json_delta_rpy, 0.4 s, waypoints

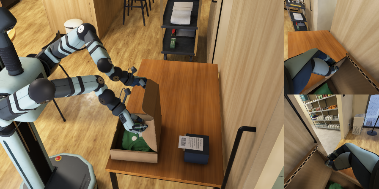R 667 -99 1047, 77 34 -53, 22 -93 -28, 1, tips 12 31 104, 17 43 106, 4 45 105, -11 44 103. L 658 137 1046, 79 -32 -53, -19 -94 28, 1, tips 12 -30 104, 17 -42 105, 3 -45 106, -11 -44 103. Base. Camera 834 -841 1869, -17 74 -65, 98 19 -4

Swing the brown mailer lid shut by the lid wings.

{"right": {"position": {"x": 0.5, "y": 5.5, "z": -0.6}, "rotation": {"roll": 1.6, "pitch": -0.2, "yaw": 1.4}, "grip": 0.00, "thumb": {"thumb_x": 1.5, "thumb_y": 16.3, "thumb_z": -5.9}, "index": {"index_x": -0.6, "index_y": -9.1, "index_z": -3.0}, "middle": {"middle_x": 0.1, "middle_y": -6.2, "middle_z": -2.5}, "ring": {"ring_x": 1.2, "ring_y": -6.5, "ring_z": -2.8}}, "left": {"position": {"x": -0.5, "y": -5.2, "z": -0.6}, "rotation": {"roll": -1.1, "pitch": -0.2, "yaw": -0.8}, "grip": 0.00, "thumb": {"thumb_x": 3.1, "thumb_y": -15.5, "thumb_z": -6.1}, "index": {"index_x": -0.6, "index_y": 7.3, "index_z": -3.0}, "middle": {"middle_x": 1.0, "middle_y": 8.2, "middle_z": -3.8}, "ring": {"ring_x": 0.3, "ring_y": 4.1, "ring_z": -1.2}}, "base": {"forward": 0.6, "left": -0.2, "turn_left": 0.0}}
